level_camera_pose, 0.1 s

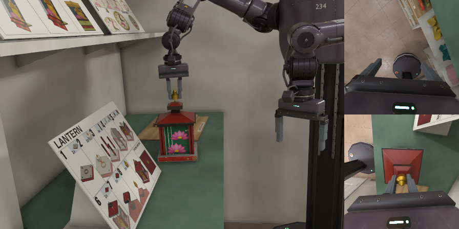R -5 239 1223, 0 100 1, -100 0 -5, 27. L 335 319 860, 0 100 0, -68 0 73, 110. Base. Camera 479, -2 25 97, 100 7 0
R499560556500600501400500495027 L584580465500600500432500573110 B500500500

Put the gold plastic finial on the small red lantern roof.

R499560556500600501400500495000
